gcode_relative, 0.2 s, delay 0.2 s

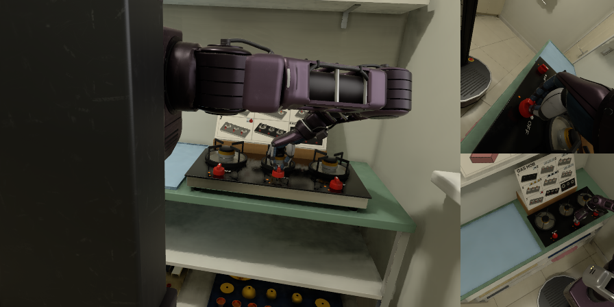R 432 -281 105, 1 7 -100, 2 100 7, 5, tips 12 30 104, 19 47 105, 4 47 105, -9 36 47, -18 35 42. Base. Camera -394 -245 417, 94 13 -33, 15 -99 6

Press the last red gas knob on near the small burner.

G91 G1 X0.2 Y0.4 Z-3.6 A0.0 B0.0 C0.0 S0.0
